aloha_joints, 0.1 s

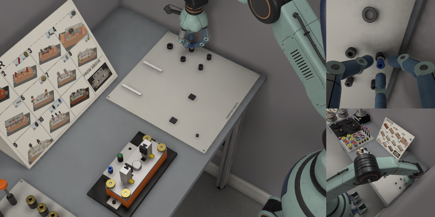R joints 23 48 71 2 53 85, 563 -246 44, 1 -3 -100, -32 -95 2, 27, tips 0 -21 147, 18 11 147, -19 11 147. Torso joints 287. Base. Camera 47 704 1153, 32 -49 -81, -83 -56 0
[0.393, 0.833, 1.242, 0.031, 0.933, 1.491, 0.19, 0.000, -0.021, 0.147, 0.018, 0.011, 0.147, -0.019, 0.011, 0.147, 0.287, 0.000, 0.000, 0.000]

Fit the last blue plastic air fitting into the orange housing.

[0.393, 0.839, 1.245, 0.031, 0.923, 1.491, 0.19, 0.000, -0.022, 0.147, 0.019, 0.010, 0.147, -0.018, 0.011, 0.147, 0.287, 0.000, 0.000, 0.000]
